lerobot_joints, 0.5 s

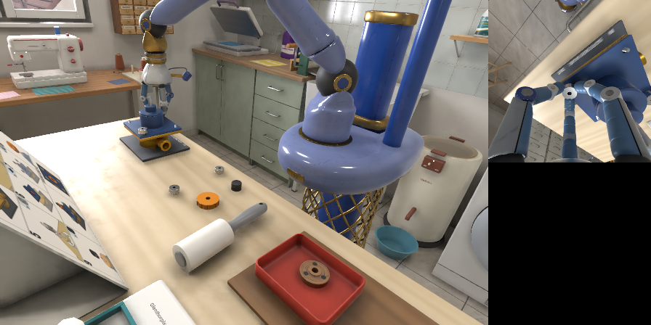R joints 39 38 -15 87 11 57 -77, 398 -397 88, 0 0 -100, 94 34 0, 19, tips 0 -18 146, 16 8 146, -14 8 146. Torso joints 559. Base. Camera 801 448 410, -60 -64 -48, -75 65 6
{"j1.pos": 39.1, "j2.pos": 37.6, "j3.pos": -15.2, "j4.pos": 86.7, "j5.pos": 11.0, "j6.pos": 57.0, "j7.pos": -77.4, "grip.pos": 13, "thumb_x.pos": 0.0, "thumb_y.pos": -17.9, "thumb_z.pos": 145.7, "index_x.pos": 15.8, "index_y.pos": 8.1, "index_z.pos": 145.8, "middle_x.pos": -14.5, "middle_y.pos": 8.3, "middle_z.pos": 146.1, "t1.pos": 559.2, "forward.pos": 0.0, "left.pos": 0.0, "turn_left.pos": 0.0}

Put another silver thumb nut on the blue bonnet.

{"j1.pos": 39.2, "j2.pos": 37.5, "j3.pos": -15.2, "j4.pos": 86.9, "j5.pos": 10.9, "j6.pos": 57.0, "j7.pos": -77.4, "grip.pos": 19, "thumb_x.pos": 0.0, "thumb_y.pos": -22.5, "thumb_z.pos": 146.0, "index_x.pos": 18.9, "index_y.pos": 10.1, "index_z.pos": 146.4, "middle_x.pos": -17.6, "middle_y.pos": 10.4, "middle_z.pos": 146.6, "t1.pos": 559.1, "forward.pos": -0.1, "left.pos": 0.0, "turn_left.pos": 0.0}
